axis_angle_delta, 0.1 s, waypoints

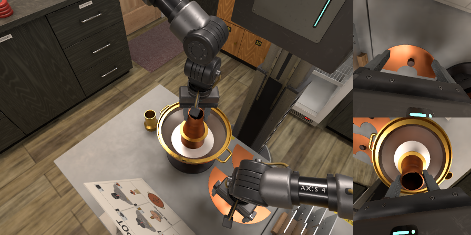R 408 -43 241, 0 0 -100, 76 -65 0, 54. L 479 209 65, 0 0 -100, 10 -100 0, 110. Base. Camera 732 226 809, -39 -44 -81, -75 66 1

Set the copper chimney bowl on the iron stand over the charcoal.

right position: -0.1 0.1 -2.2; rotation: 0.90 0.30 -0.33 0.7; gripper: 3.9
left position: -0.1 0.0 0.1; rotation: 0.15 -0.99 0.02 0.1
base: 0.0 0.0 0.1
